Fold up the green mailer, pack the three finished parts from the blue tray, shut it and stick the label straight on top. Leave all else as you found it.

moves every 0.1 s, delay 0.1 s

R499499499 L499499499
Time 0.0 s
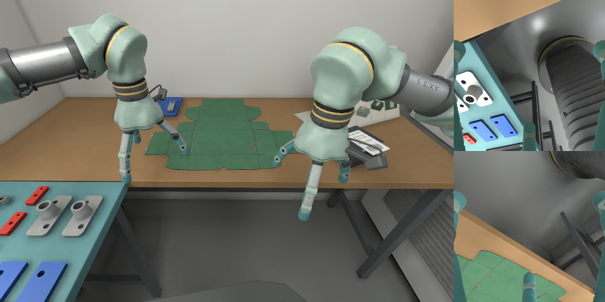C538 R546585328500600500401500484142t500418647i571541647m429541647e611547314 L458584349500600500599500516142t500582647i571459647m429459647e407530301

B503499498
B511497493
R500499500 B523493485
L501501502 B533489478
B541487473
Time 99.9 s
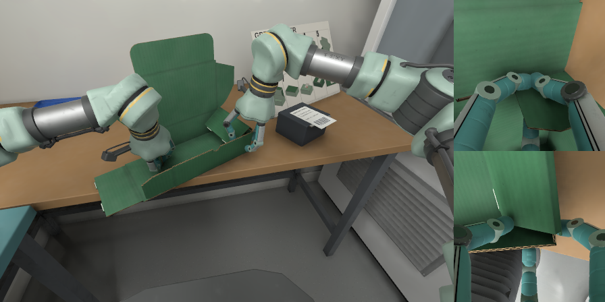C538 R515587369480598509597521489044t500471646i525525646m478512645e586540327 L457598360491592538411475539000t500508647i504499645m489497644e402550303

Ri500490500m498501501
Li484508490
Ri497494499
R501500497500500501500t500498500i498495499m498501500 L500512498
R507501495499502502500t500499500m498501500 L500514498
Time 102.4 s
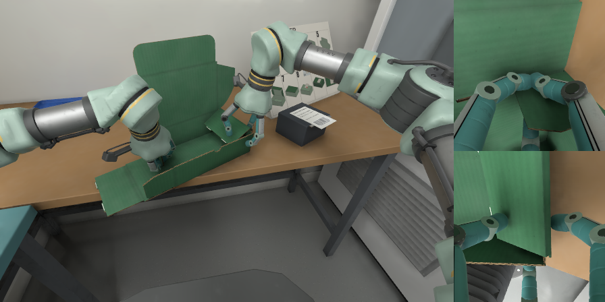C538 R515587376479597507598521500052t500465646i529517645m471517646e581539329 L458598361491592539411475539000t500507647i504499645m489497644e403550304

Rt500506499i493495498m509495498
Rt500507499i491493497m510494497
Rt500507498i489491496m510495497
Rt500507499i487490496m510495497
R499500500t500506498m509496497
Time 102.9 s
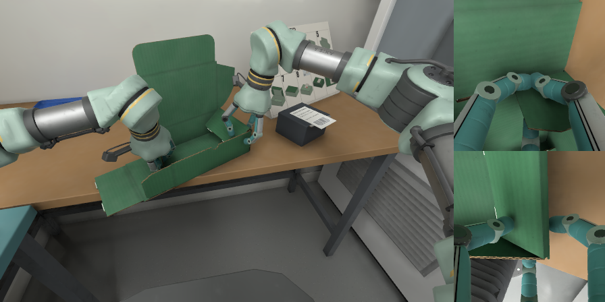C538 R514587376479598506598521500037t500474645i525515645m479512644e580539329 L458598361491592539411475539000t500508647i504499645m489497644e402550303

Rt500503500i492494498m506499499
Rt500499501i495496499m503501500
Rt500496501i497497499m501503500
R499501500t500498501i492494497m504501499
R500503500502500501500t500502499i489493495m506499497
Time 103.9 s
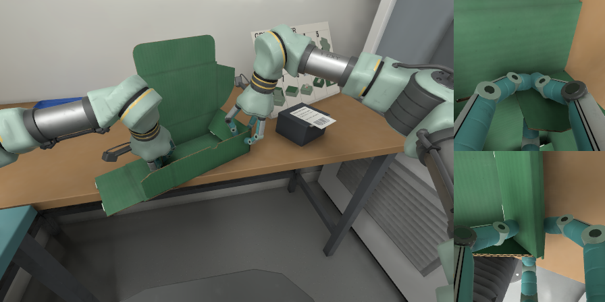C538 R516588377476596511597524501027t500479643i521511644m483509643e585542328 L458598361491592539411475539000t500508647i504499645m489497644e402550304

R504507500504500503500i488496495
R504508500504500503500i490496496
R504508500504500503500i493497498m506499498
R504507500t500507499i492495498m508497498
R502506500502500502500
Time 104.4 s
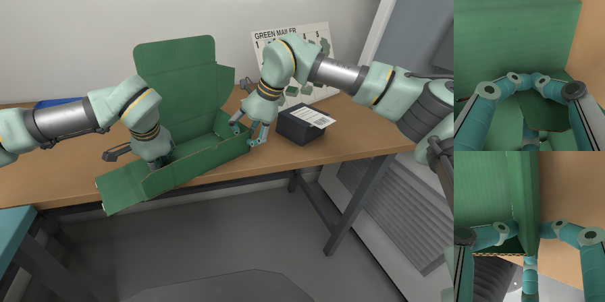C538 R518590377472594517596528503020t500479643i514509642m487509642e591545326 L458598361491592539411475539000t500507647i504499645m489497644e403550304

Rt500507498m506497498
R500503501t500506498i493496497m506497498
hold
R499505501t500504499
R499508501m507498498
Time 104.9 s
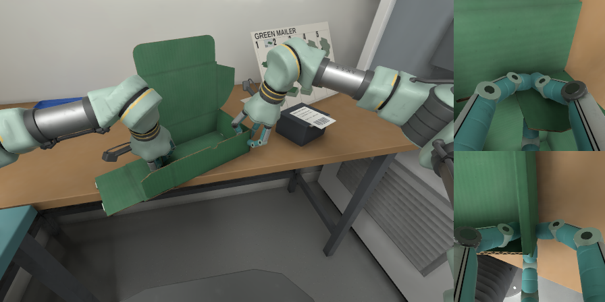C538 R518591377471594518596529503014t500484643i513508642m488507642e592546326 L458598361491592539411475539000t500507647i504499645m489497644e402550304

R499511501
R499512501
R499511501m505498498
R498509501
hold
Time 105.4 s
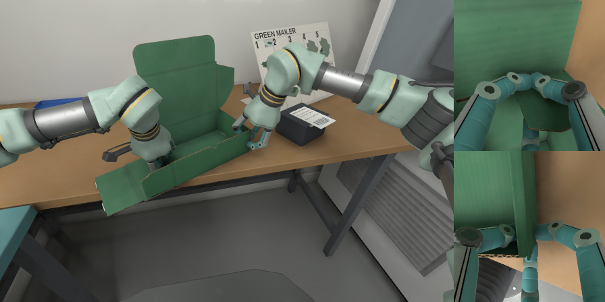C538 R519593377471594518596529503011t500485643i511507641m490507642e592547326 L457598361491592539411475538000t500508647i504499645m489497644e402550304

Rm504498499
Ri496497499
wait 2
R498503502 L500514498
R498502502i496496498 L500509498
R497501501 L500505498
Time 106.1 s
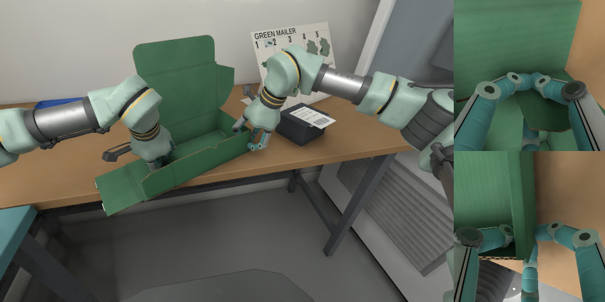C538 R519594377471594518596529503010t500486643i510507642m490507642e592548326 L457598361491592539411475539000t500507647i504499645m489497644e402550304

R497499499 L500501498
R497499495500501500500 L499500498499502500500
R496500490500503500500 L497501498499504500500
R495500482500506500500m503497499 L495501497499507500500
R494500474500509500500t500506498i492495496m505496498 L492502497499510500500
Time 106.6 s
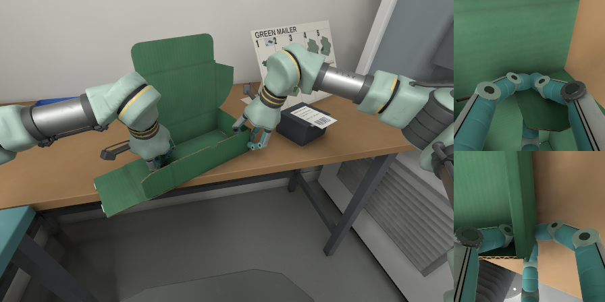C538 R519594375471594519596529502010t500486643i511507642m491507642e593547325 L457598360491592537412475540000t500507647i504498646m489496645e402549302

R493500469500512500500 L490502497500512500500
R492500467500513500500i491495496m505496498 L489502497500514500500
R491499466500514500500 L489502497500514499500
R491499467499514500500 L489502497500514499500i484510489
R490499468499513500500 L490502497500514500500
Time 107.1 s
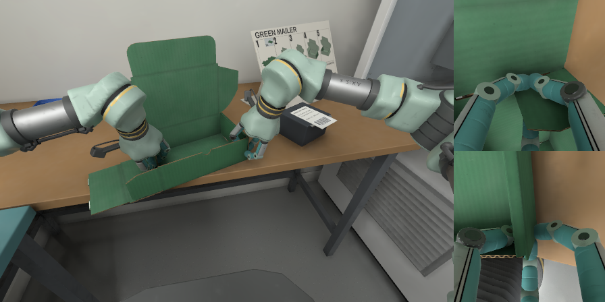C538 R517594364475594523595529487007t500488643i511507643m492506642e596547323 L454598359497593538419475554000t500506647i504497646m489496645e397550299

R490500470500512500500t501503499 L492502497500513500500
R492499475500510500500 L494502498500511500500
R494499481500507500500 L496501498499508500500
L498500499t500492495i490506493m510504495
R498499494500502500500t501504498i492494496 L499499499t500499498i499501498m506501499
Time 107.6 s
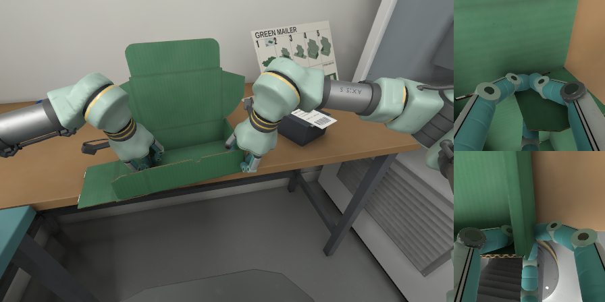C538 R514594353479594527591529471007t500488643i510507643m492505642e594545324 L451598359504593538430476567000t500506647i504497646m489496645e392551295

Rt501504498 L500496499t500512499i513493500m494494501
R499499498t501504498m505498498 L500491498t500514500i516491501m490492502
Rt501504498 L501482498t500516500i515492501m489491501
Rt501500500i496497498m500501501 L502471497m493495501
L503454497t500504500m498499500
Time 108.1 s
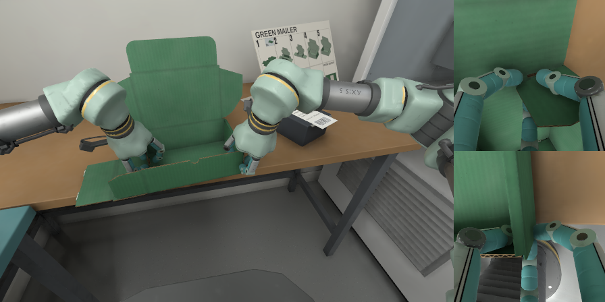C538 R513594352479594527591529470006t500488643i510506643m492505642e594545324 L451596358504593537431476568025t500520646i517490646m481489647e392550295

Rm500501500 L507442497499498499500t500504500i504498500m498499499
Rt501504499i494496497m503499499 L524442499496493496500t500507501i507496500m494497500
Rt501504499 L544453501491487493500t500504500i504498500m497498500
L562470505488484491500t500510500i509495500m491495500
Rt501505498i493496497 L570483509486483491500t500503500i503498500m497498500
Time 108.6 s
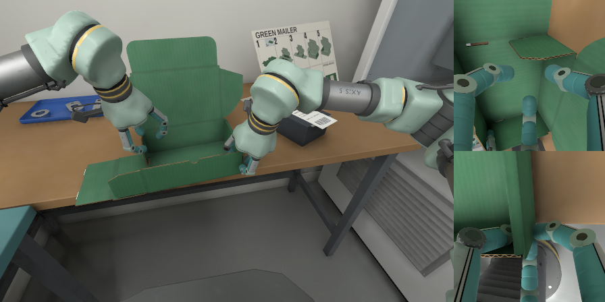C538 R513593352479594527591529470007t500487644i510506643m492505643e594545324 L460574358506595532424484563042t500529647i525485647m475485647e405535300

Rt501505498m503498499 L572495514487486492500t500510500i509495500m491495500
Rt501506498i493496497m504498499 L572502519488489494500t500503500i503498500m497498500
Rt501507497i492495496m506497497 L569508522490492495500t500510500i509495500m492495500
Rt501508496i490494495m508496496 L562511522492494496500
Rt501509496i490494494m508496495 L543514516495496497500i505497500m495497500
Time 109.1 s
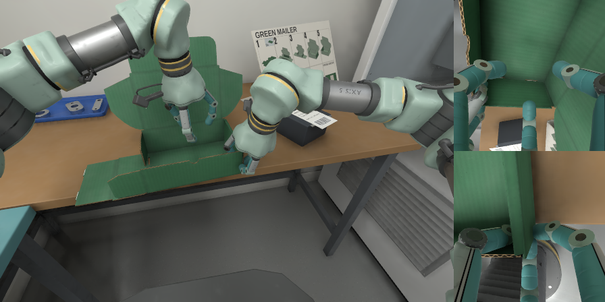C538 R513593352479594527591529470006t500487645i510506644m492505644e594545324 L487573364510598517413501550060t500539647i533481647m467481647e429533310

Rt501509496 L523514508t500502500
R499500499t501509496 L507510502
hold
hold
L499499499500500500500
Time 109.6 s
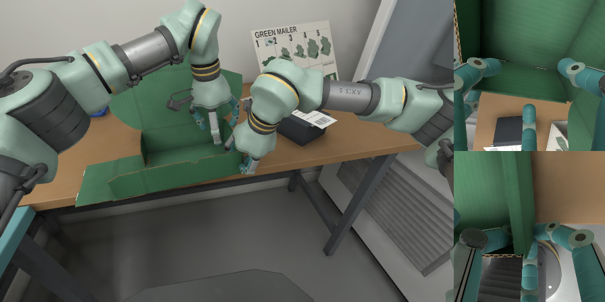C538 R513593352479594527591529470006t500488644i510506644m493505643e594545324 L498578368512598513412505547071t500544647i538478647m462478647e442536313

hold
hold
hold
L497501498500499500500
L495503498500498500500
L494505498
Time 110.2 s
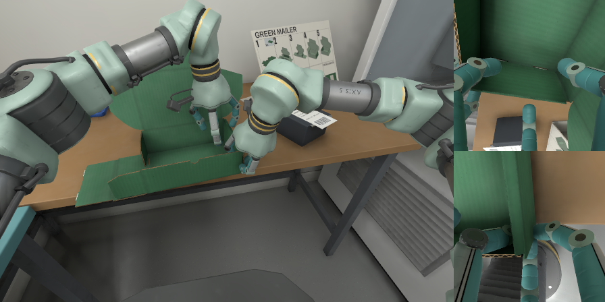C538 R513593352479594527591529470006t500488645i510506644m493505643e594545324 L498578368512598512412505546071t500544647i538478647m462478647e441536313

L496505498
Rt501508495i490493493m506496496 L498506498
L499507498
L498509499
L498512499
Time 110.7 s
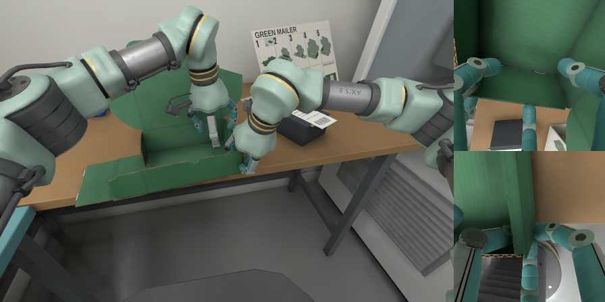C538 R513593352479594527591529470006t500488644i510506643m493505643e594545324 L497580368512598513411505545072t500544647i538478647m462478646e440538313

L498512499
L498512499
L498511499m504503501
L498510499498499502500m506503501
Lm507505501
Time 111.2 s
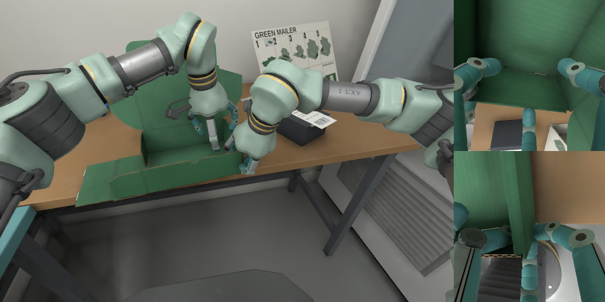C538 R513594353479594527591529470006t500488644i510506643m493505643e594545324 L497582369514598514411506546075t500544647i538478647m457475646e438540313

Lm508505502
Rt501509495m505496497 Lm509506502
Rt501509495i489493494 Lm509507502
Rt501509495 Lm510507501
Rt501509495 Lm511508501
Rt501509496 L498505499t500498500i497502500m505503500
Rt501509496 L500498500t500494499i492505499m508505499
Rt501509496 L500494500t500494499
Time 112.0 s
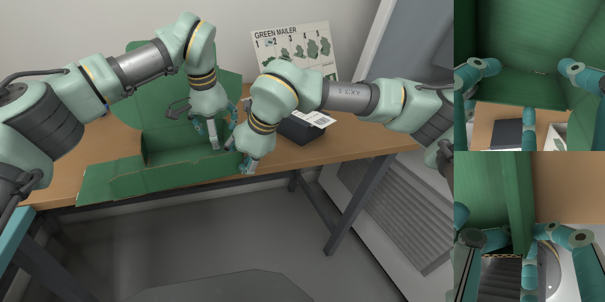C538 R513594353479594527591529470006t500488644i510506644m492505643e594545324 L497582369514598515411506545074t500544647i537478647m459475647e438540313

Rt501509495 L498492499
Rt501509495 L497492498t500502500i503498500m504504500
Rt501509495m505496498 L497495498t500503501i505497501m503503500
Rt501509495 L498499499
Rt501509495 L499501498m500500501
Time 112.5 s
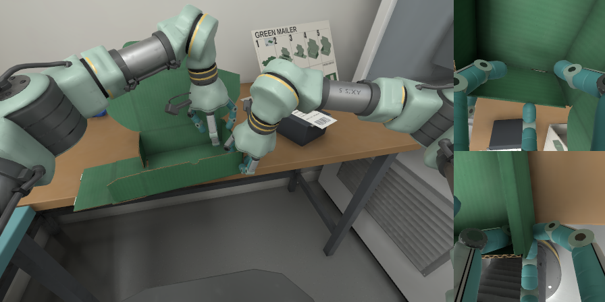C538 R513593352479594527591529470006t500488644i510506644m493505643e594545324 L496580369512598513411505545064t500541646i534480646m465480646e440537313

Rt501509495m505496497 L498503498m499499500
Rt501509495 L497506498
Rt501509495 L497510498
Rt501509495 L497512498m501500501
Rt501510495 L497513498
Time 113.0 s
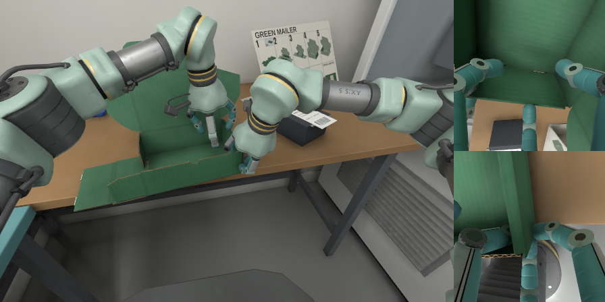C538 R513594352479594527591529470006t500487644i510505644m493505643e594545324 L496581369512598514411505545067t500541647i535480647m463479646e439538313

Rt501510495m504497497 L497514498
Rt501510495 Lm503501502
Rt501510495 L498514499
Rt501510495m504497498 Lm505502503
Rt501510494 L499513499
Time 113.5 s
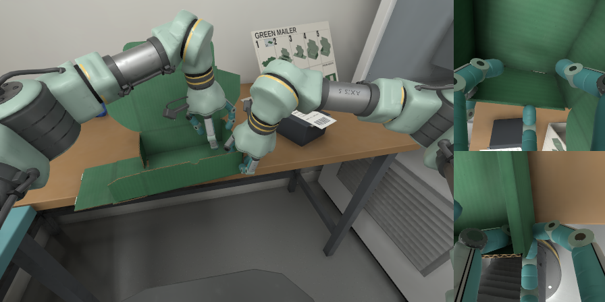C538 R513594353479594527591529470006t500487645i510505644m493504643e594546325 L496581369515598515411506545068t500541647i535480647m462478645e436540313

Rt501510494 Lm506503503
Rt501510494
Rt501510495 Lm506504503
Rt501510495 Lm507504503
Rt501510495
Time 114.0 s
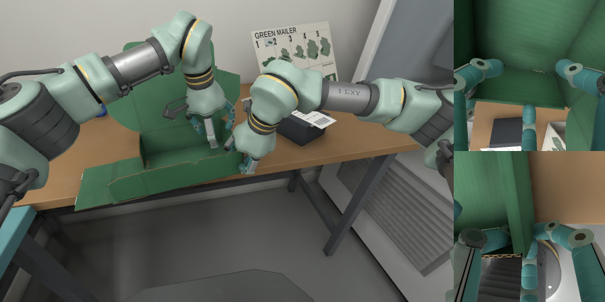C538 R513594353479594527591529470006t500487645i510505644m493504643e594546325 L496581369515598516411507545067t500541647i535480647m463478647e436540313

Rt501510494 L499515499m507504502
Rt501510494 L499516499
Rt501510494m503497498 L499517499m507504502
Rt501510494 L499518499m508505501
Rt501510494
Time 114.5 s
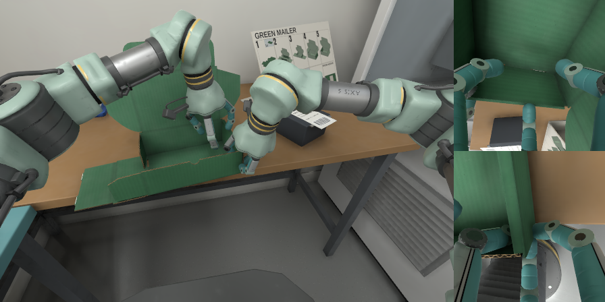C538 R513594353479594527591529470006t500487644i510505644m493504643e594546325 L496581369516597516411507545067t500541647i535480647m463478647e436540314

Rt501508496i491495495
Rt500503499i497498499m501499500
R499498500t500499500i501500500m499500500
Rt500498500i502501500m498501500
Rt500497500i502502500m497502500 Lm508505502
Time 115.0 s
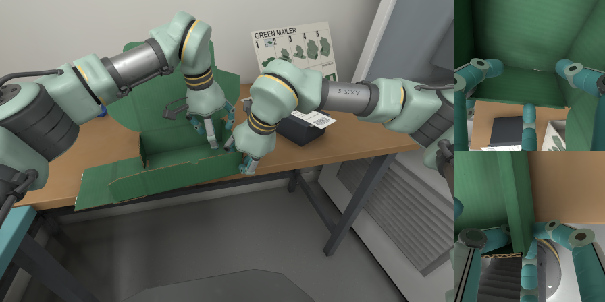C538 R513594353479594527591529470008t500485645i512506644m492505643e594546325 L496581369516597516411507545067t500541647i535480647m464479646e436540314

Rt500497500i502502500m497502500
Ri502501500
R500499500i502501500m496502501
Rt500496500i505503501m492504502 Lm509506501
Rt500486501i513508502m485509503
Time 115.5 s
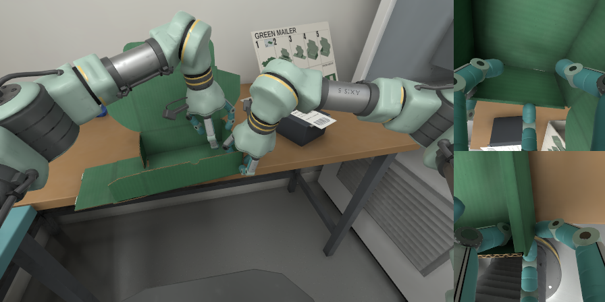C538 R513593353479594527591529470016t500482645i514508644m488507644e594546325 L496581369516597516411507545067t500541647i535480647m463479647e436540314

R500499501t500485501i514508502m485509502
Ri511507501m488507501
Lm509506501
hold
hold
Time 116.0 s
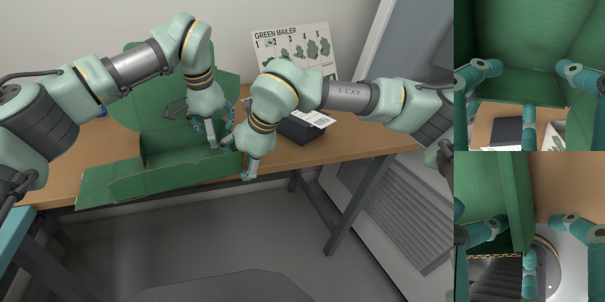C538 R513593353479594527591529470051t500467646i529517646m471517646e594545325 L496581369516597516411507545066t500541647i535480647m464479646e436540314

Lm510506501
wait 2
L499514498m510507501
L499509498
L500501499
L501494499
L500490499
L499489498
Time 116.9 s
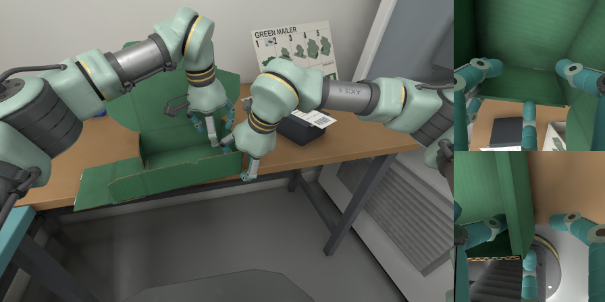C538 R513593353479594527591529470051t500467646i529517646m471517646e594545324 L496580369514598514411506545063t500541647i535480647m468482648e438538313

L499489498m499499499
Lm493496499
L499497498m492495499
hold
Lm497498500
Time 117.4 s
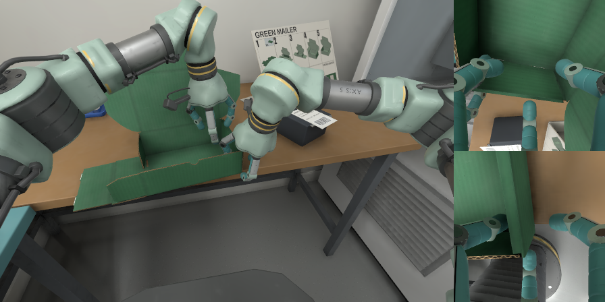C538 R513593353479594527591529470051t500467646i529517646m471517646e594545324 L496577368512598513411505545064t500541647i535480647m467481647e440535312

hold
hold
hold
L498499498
hold
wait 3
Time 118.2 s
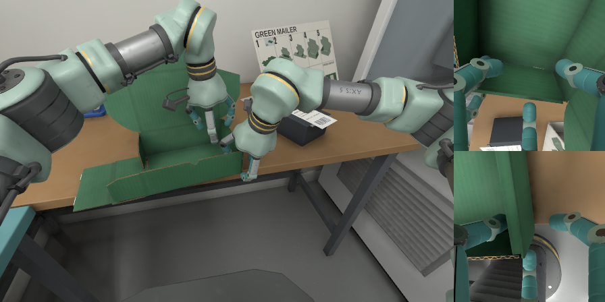C538 R513593352479594527591529470051t500467646i529517646m471517646e594545324 L496578368512598513411505545066t500541647i535480647m465480647e440535312

L495492496
R499497498 L489484493
R499489498 L479476485501502501500
R499478499 L471474475502505502500t500504500i504498500m496497500e467488491
R498463501499502500500 L465480463503508503500
R495451503497505500500t500497500i502501500m498501500 L463487455504511504500
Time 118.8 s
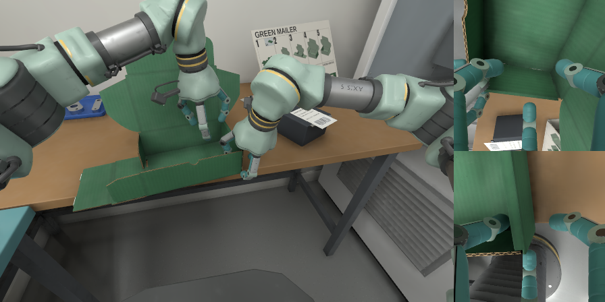C538 R513591352479594527591529470051t500467646i529517646m471517646e594544323 L490572364511598513412503547067t500542647i536479647m464480647e433531310

R488447508494514500500 L463493451504512505500t500504500i504498500m496498500
R481451512491524500500 L465495451504513505500i504498500
R475466514489536501500 L467497450504514506500t500505500i505497500m495497500
R472482515488544501500 L468499449504515507500i503498500m497498500
R472496514488549501500 L470502447503517508500t500505500i504497500m496497500
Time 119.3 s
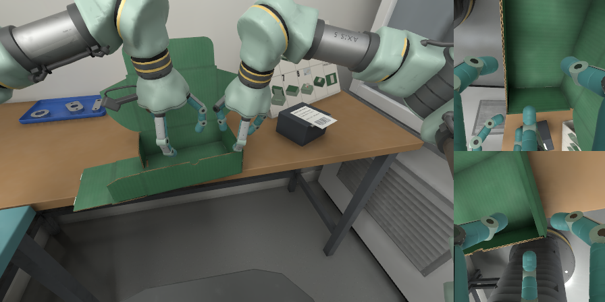C538 R508572356484596522581526447055t500464646i531518646m469518646e583531325 L476568346507598519421494561080t500548647i542476647m459476647e412529303

R472503514488552501500 L471504446502518508500m497498500
R474510514488552500500 L473506445502519509500t500505500i504497500m496498500
R476518514488552500500e452515509 L474508444502520509500i503498500m496498500
R482532513488549499500e459527510 L474513445501521509500t500505500i505498500m495497500
R487546511488545499500 L475520448501520509500m496498500
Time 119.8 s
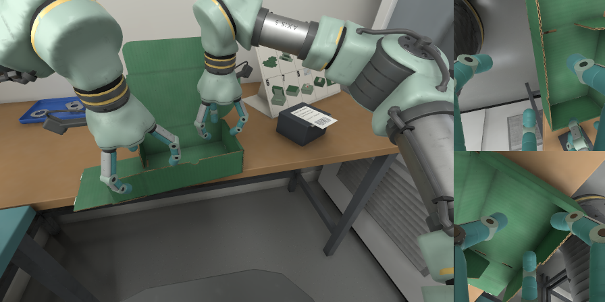C538 R498574363496599511523511403056t500464646i531518646m469518646e563530329 L464570324501597523441482579092t500555647i547473647m454473647e397527293

R494556506491532499500 L480531459501517508500i503499500
R498558502495518499500 L485543471500514506500
R501547500 L490552483499511504500
R502532499 L493554491499508503500
R501519499 L495547495500506502500
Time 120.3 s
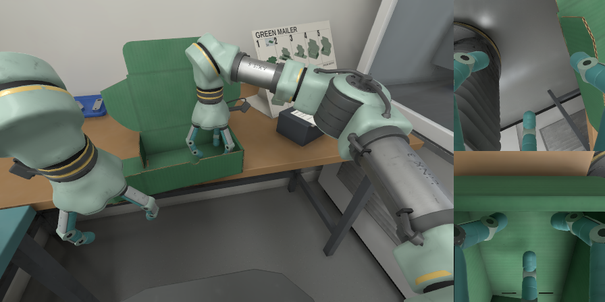C538 R494596365500600500480500402056t500464646i531518646m469518646e556547332 L455587308497597524464476590099t500558647i550471647m450471647e387537288

R501511499 L497536497500504501500
R501510499t500502500i497499500m502499500 L499521498
Rt500506499i493496499m507496499 L500510500
Rt500509498i489494498m510494498
Rm511494498
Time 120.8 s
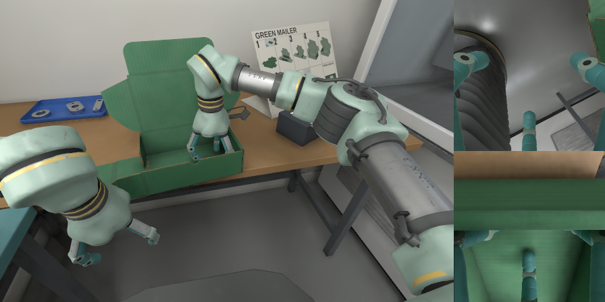C538 R494598366500600500480500402054t500465646i531517645m470517645e556548333 L454599308497597524469476592099t500558647i550471647m450471647e386544289

Rm507496499
Rt500503501i499500501m500500501
Rt500501501i503502501m496502501
Rt500499501i505503502m495503502
Rt500498501i506503502m494503502 L502499501
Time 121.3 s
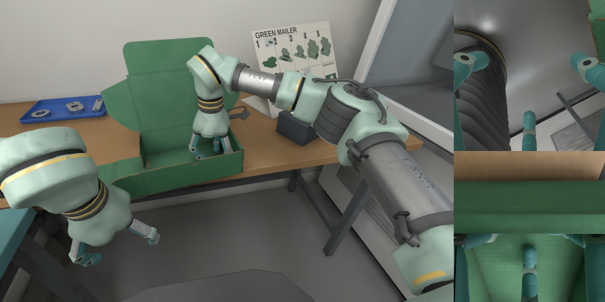C538 R494598366500600502480502402038t500469645i522513644m478513644e556548333 L454599308497597524469476592099t500558647i550471647m450471647e386544289

Ri507504502m494503502
Rt500497502m493504503
hold
Ri507504503
Rm493504502
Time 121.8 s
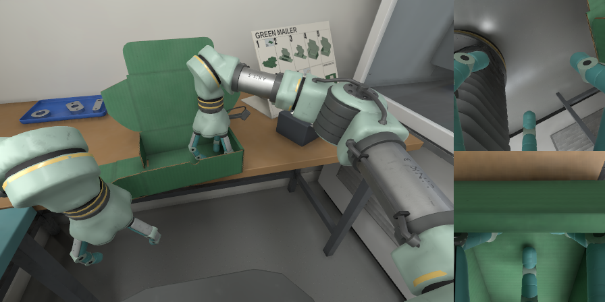C538 R494598366500600502480502402043t500468645i525514644m476514644e556548333 L454599308497597524469476592099t500558647i550471647m450471647e386544289

Rt500497501
L498499502
L493498507
L488497517500500498500
L485495529499501494500
L488492539497501490500
L496489544493502487500
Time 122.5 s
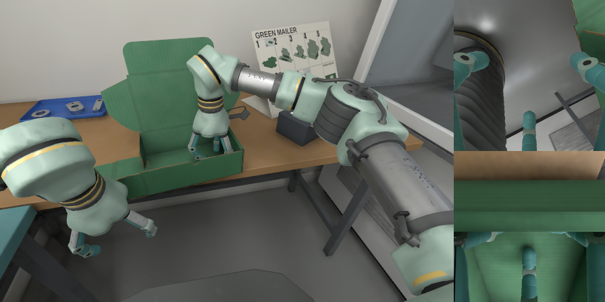C538 R494598366500600501480501402044t500467645i525514644m475514644e556548333 L450598315500597523468478592099t500558647i550471647m450471647e381545285

L509488543490501488500
L522487540487501493500
L534489531487501499500t500502500
R501509498 L542490520489501506500t500503500
L542493508492500510500
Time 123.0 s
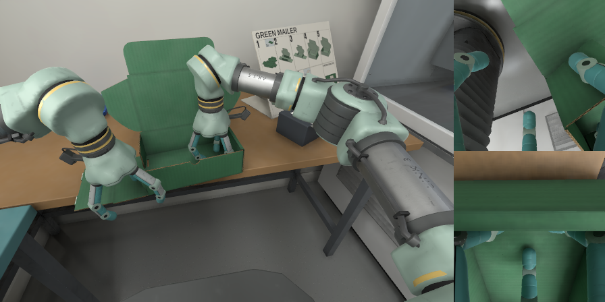C538 R495598366500600501479501402044t500467645i525514644m475514644e557548333 L455594329512599509468495595099t500557647i550471647m450471647e388546291

L535496499495500510500
L524497498497500508500t500491500i493504500m507504500
L514498501t500495500i496502500m504502500
L508497506t500490500i489506500m512507500
L504497508t500484498i480511497m520511497
